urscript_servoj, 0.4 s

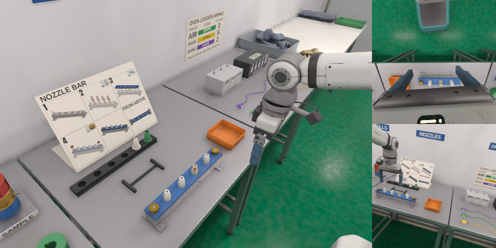R joints 4 -1 110 0 71 -4, 451 -27 268, 0 0 -100, 0 100 0, 110. Torso joints 455. Base. Camera 361 504 716, 43 -66 -61, -82 -57 4
servoj([0.0690, -0.0192, 1.9224, 0.0000, 1.2377, -0.0690])
rq_move(0)
set_torso([0.455])
set_base([0.000, 0.000, 0.0000])

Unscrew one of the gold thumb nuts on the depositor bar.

set_base([0.083, 0.000, 0.0000])
